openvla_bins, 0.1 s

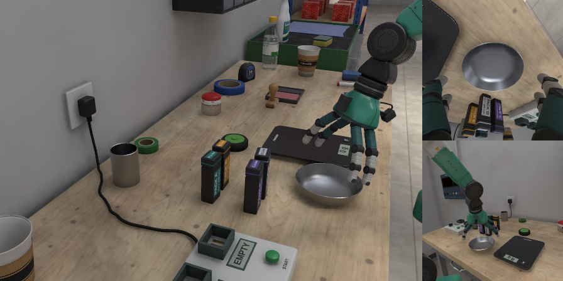R 256 40 837, -34 88 32, 31 43 -85, 126, tips 18 -85 140, 18 84 140, -18 84 140, -18 -84 140. Camera 484, 1 -90 -44

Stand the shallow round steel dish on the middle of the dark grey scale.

127 136 132 128 128 128 255 128 128 128 128 128 128 128 128 128 128 128 128
